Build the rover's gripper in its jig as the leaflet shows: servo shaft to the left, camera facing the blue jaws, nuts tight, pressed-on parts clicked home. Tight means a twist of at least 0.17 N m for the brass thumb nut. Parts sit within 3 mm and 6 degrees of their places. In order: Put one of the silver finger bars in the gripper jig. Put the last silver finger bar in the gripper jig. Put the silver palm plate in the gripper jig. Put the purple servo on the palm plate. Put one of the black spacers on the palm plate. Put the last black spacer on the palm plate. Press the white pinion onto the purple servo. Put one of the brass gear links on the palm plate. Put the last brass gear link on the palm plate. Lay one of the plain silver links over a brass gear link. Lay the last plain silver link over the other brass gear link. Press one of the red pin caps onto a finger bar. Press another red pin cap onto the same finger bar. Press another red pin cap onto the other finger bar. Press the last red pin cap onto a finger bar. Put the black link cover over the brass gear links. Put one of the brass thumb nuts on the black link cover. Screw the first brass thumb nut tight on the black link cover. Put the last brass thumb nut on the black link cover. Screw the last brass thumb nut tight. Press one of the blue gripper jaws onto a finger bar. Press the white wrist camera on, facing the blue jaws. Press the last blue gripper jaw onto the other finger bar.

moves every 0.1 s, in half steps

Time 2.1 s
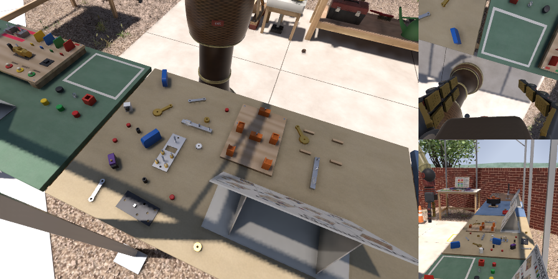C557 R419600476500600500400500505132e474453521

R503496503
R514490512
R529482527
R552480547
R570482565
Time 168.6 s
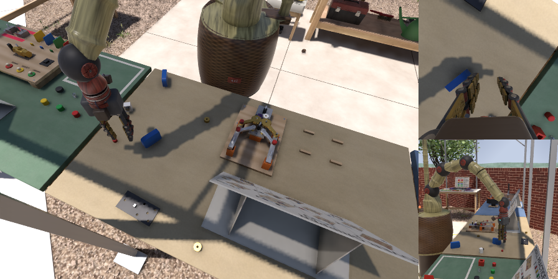C557 R428649350502600500401502486044e478510410

R430518503
R466510500
hold
hold
hold
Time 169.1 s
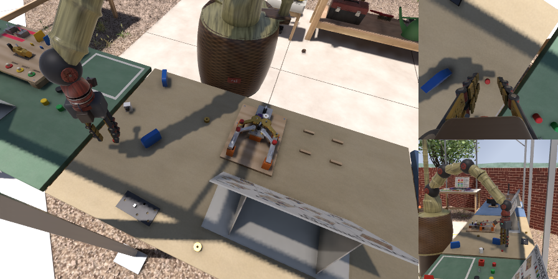C557 R419652350501600500401501486044e473515410

R501496502
hold
R502496501
hold
hold
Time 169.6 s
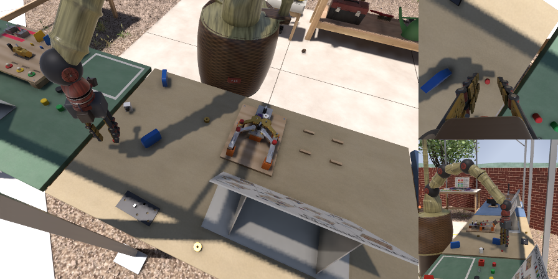C557 R419652350500600500401500486044e473515410

hold
hold
R500520519500500500486
R499544532
R501554531
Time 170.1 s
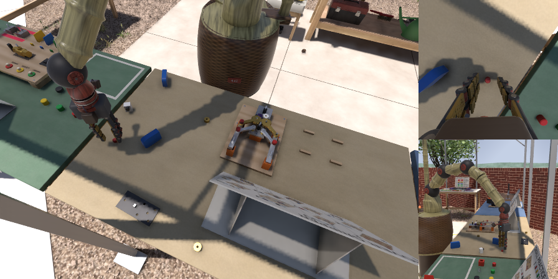C557 R419658354501600500401501486043e472517410

R500540515
R502520506
hold
R502496501
R502496501500500500470
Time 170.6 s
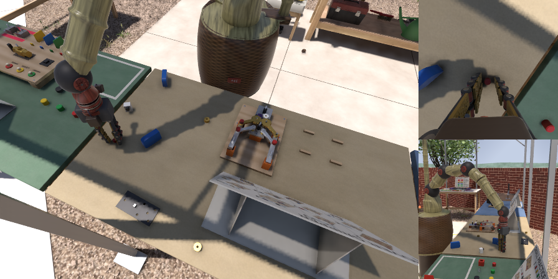C557 R419663354500600500401500486030e471520409

hold
hold
hold
hold
hold
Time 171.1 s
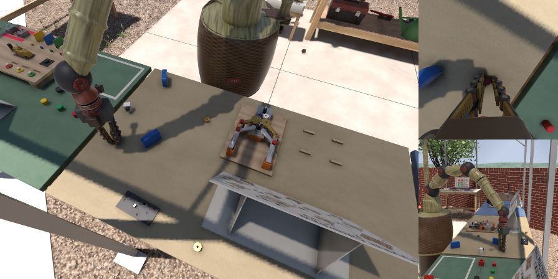C557 R419663354501600500401501486015e471520409

hold
hold
hold
hold
hold
